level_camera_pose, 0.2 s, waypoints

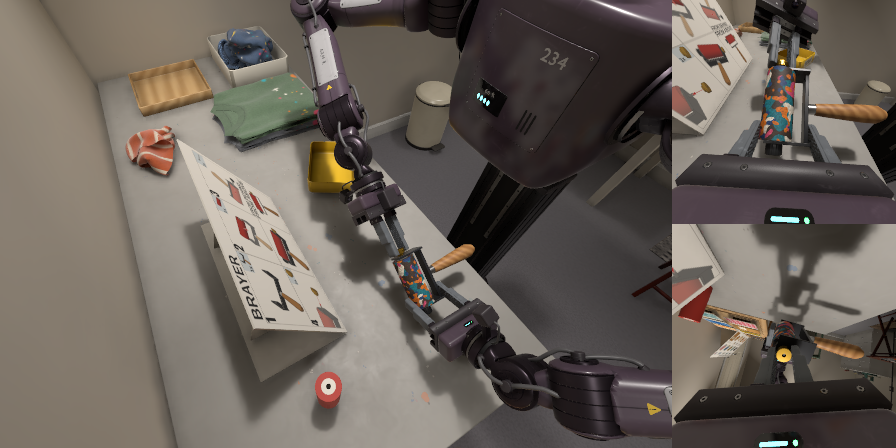R 130 532 326, 42 50 -76, 74 29 60, 20. L 187 586 247, -44 42 79, 87 0 49, 65. Camera 669, 1 81 58, 100 -1 0
R532633331542550424574529560020 L547646312456542579587500549065

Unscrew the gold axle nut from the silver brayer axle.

R532633331543549424542563565000 L547646312456542579587499549025
